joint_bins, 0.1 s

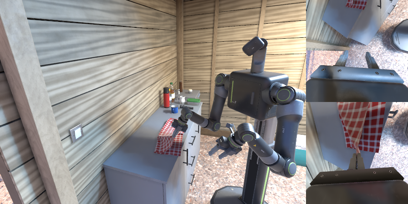R joints 16 -5 111 -22 -104 117, 521 -240 150, 37 -26 -89, -76 47 -45, 2. L joints 21 20 121 51 -106 -77, 497 178 250, 32 -50 -81, -85 21 -47, 55. Torso joints 862. Camera 1047 769 830, -33 -88 -34, -93 37 -6

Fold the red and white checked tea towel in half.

129 127 131 127 128 127 1 128 128 128 128 128 128 127 128
